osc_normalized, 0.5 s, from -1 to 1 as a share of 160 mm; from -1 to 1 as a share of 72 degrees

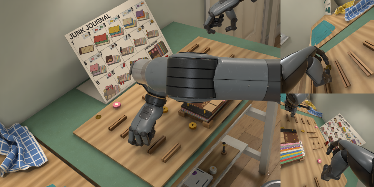R 442 -163 993, 0 0 -100, 91 42 1, 21, tips 17 21 107, 26 72 109, 6 44 75, -13 41 67. L 514 305 836, 0 2 -100, -14 -99 -2, 6, tips 16 -28 109, 25 -57 110, 6 -44 68, -13 -40 60. Base. Camera 58 865 1581, 49 -63 -61, -84 -52 -14

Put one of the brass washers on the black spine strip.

[0.000, 0.000, 0.000, 0.000, 0.000, 0.000, 0.57, 0.000, 0.000, 0.000, 0.000, 0.000, 0.000, 0.000, 0.000, 0.000, 0.000, 0.000, 0.000, -0.011, -0.017, 0.040, 0.000, 0.000, 0.010, 1.00, 0.000, 0.000, 0.000, 0.000, 0.000, 0.000, 0.000, 0.000, -0.009, 0.000, -0.006, -0.004, 0.000, 0.000, 0.000]
